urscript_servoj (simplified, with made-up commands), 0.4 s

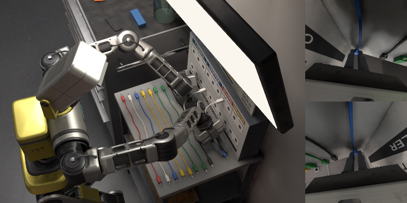R joints 92 5 -123 59 -115 87 -44, 610 -185 25, 36 -66 -66, 93 33 17, 12. L joints 95 8 -126 66 -110 90 -36, 580 209 25, 27 70 -66, -96 21 -18, 12. Torso joints 328. Base. Camera 123 -915 1603, 15 54 -83, 96 -28 -1
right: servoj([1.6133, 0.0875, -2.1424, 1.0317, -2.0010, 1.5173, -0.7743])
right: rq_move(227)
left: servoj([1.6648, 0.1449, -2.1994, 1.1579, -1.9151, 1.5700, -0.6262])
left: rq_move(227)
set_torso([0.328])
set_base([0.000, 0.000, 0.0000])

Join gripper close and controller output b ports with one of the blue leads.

right: servoj([1.7429, 0.2202, -2.1340, 1.4013, -1.9848, 1.6069, -0.6980])
right: rq_move(255)
left: servoj([1.7908, 0.2242, -2.1667, 1.4694, -1.8635, 1.6848, -0.5460])
left: rq_move(255)
